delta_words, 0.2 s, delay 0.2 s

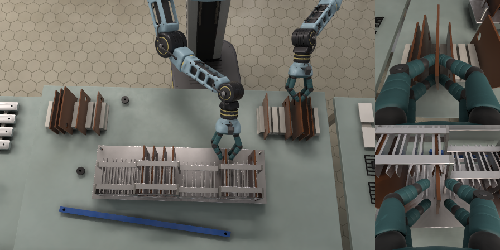R 127 1095 247, -5 57 -82, -100 -2 4, 21, tips 19 -18 131, 19 19 131, -19 18 131, -19 -19 131. L 417 1134 477, 0 57 -82, -100 2 2, 0, tips 18 7 130, 19 -8 130, -19 -7 130, -19 7 130. Base. Camera 1243, -1 95 31, 100 1 0

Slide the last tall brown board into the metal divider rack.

R left 22 up 10 away 64 ccw 1 tipright 1 close 1t500500500i500500500m500500500r500500500 L left 2 up 74 near 29 tipaway 0t500478486i500535474m500534474r500466474 B500500500
